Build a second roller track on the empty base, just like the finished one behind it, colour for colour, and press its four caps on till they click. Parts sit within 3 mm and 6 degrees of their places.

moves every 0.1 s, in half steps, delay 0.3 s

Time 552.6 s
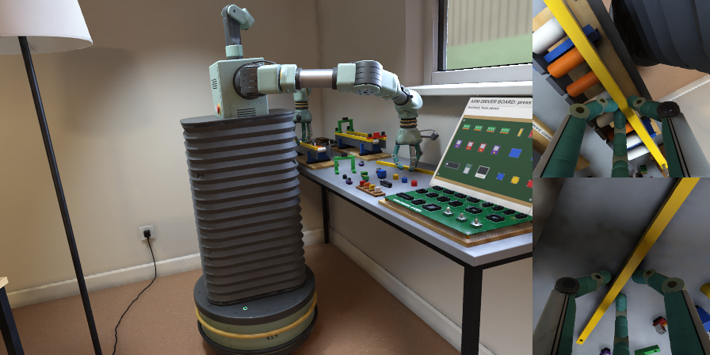C514 R627587589501600500410501456036t500474647i522513646m477513646e577501545 L535567671494600496404493474012t500518646i509492644m491492644e526499741

Rt500505500i496497500m504498500 Lt500503500i503499500m497499500
Rt500503499i497498499m504498499 L498500501t500503500i504498500m496498500
Rt500505497i492495496m508495496 Lt500504500i507497501m494498501
Rt500508496i489493494m511493494 Li507498502m493498502
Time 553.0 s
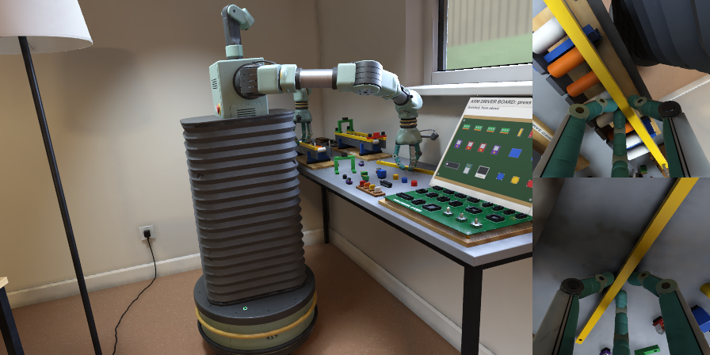C514 R627587589501600500410501456023t500480647i516510647m483510647e577501545 L535567671494600496404493474015t500520647i510491644m490491644e526499741

Rt500508496i491494495m508494495 L498498501i506499502m494499502
Rm506495497 Li504499501
Ri495495497m505495497 Li504499501m495499502
L498490501i504499501m495498502
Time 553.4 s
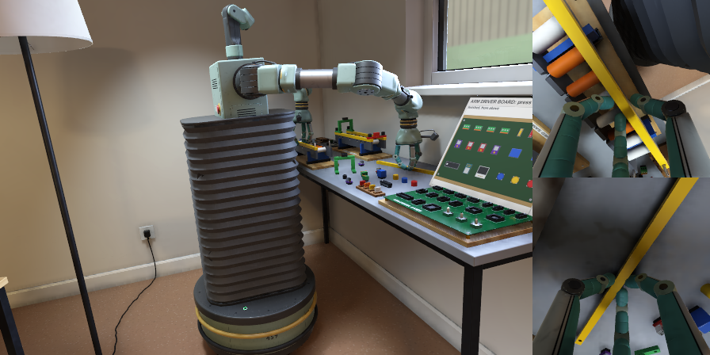C514 R627587588501600500410501456013t500482646i510508644m490508644e577501545 L535567671494600496404493474026t500524647i517489646m484489645e526499741

R498498501 L498474501
L496456518500498500500m496498501
R498500501 L493442545500494500500i500500499m499500500
L490440581502490499500i499500500m501500500
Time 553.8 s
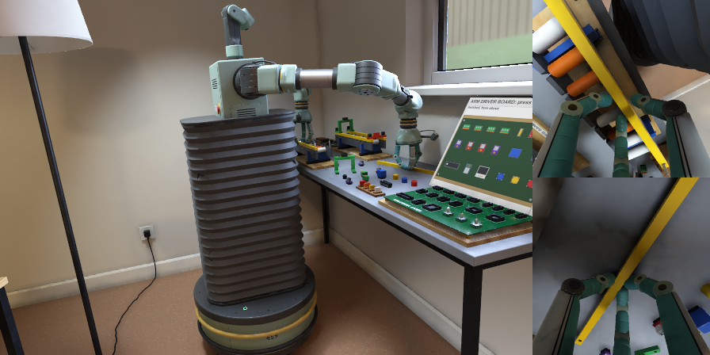C514 R627587588501600500410501456012t500482646i509507644m491507644e577501545 L535566671494600496404493474032t500524647i521488647m480489647e526499742

L489448615502484499500
L487460638502480499500
R496498501 L484472651502476499500
R496488501 L483482655503472497500
